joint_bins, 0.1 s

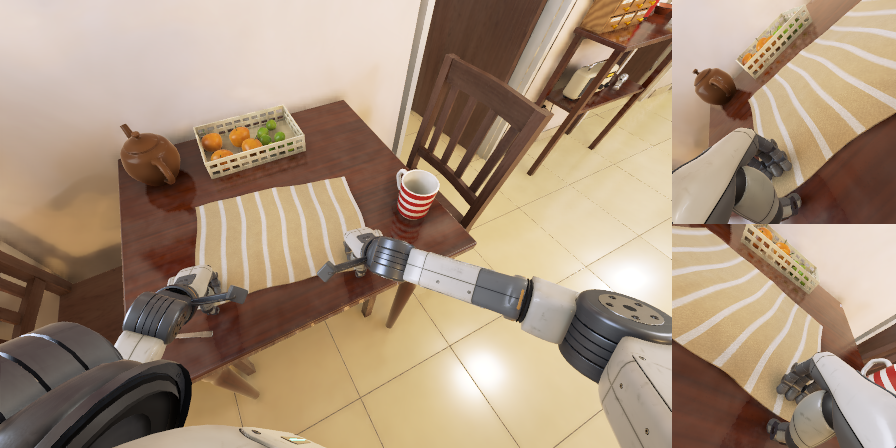R joints 60 14 -96 88 -153 53 -120, 429 87 15, 1 1 -100, 82 57 1, 30, tips 14 23 125, 21 69 125, 4 69 125, -12 70 122, -27 72 109. L joints -42 14 23 132 6 -62 32, 250 345 15, 0 1 -100, -82 -57 -1, 29, tips 15 -25 124, 21 -68 125, 4 -69 125, -13 -70 122, -28 -72 109. Torso joints 563. Camera 109 23 596, 57 20 -80, 33 -95 0

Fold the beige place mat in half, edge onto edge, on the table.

128 128 128 129 128 128 128 27 128 128 128 128 128 128 128 128 128 128 128 128 128 128 128 126 126 128 129 125 133 128 51 128 128 128 128 128 128 128 128 128 128 128 128 128 128 128 128
